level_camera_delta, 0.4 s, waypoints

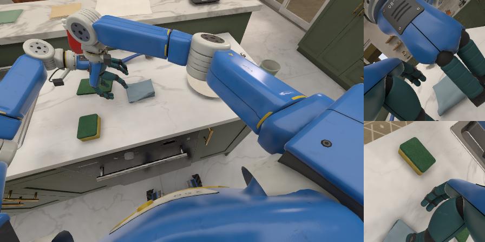R -251 402 378, 40 91 15, -85 43 -31, 58, tips 15 10 124, 21 84 125, 4 84 125. L -274 402 452, 40 91 15, -85 42 -31, 89, tips 15 8 123, 21 -96 125, 4 -96 125. Base. Camera 471, 0 86 52, 100 -1 0

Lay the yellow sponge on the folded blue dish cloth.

R499496500499500504499t500500500i500500500m500500500 L498496500499500504495t500495501i500500500m500500500 B500500500
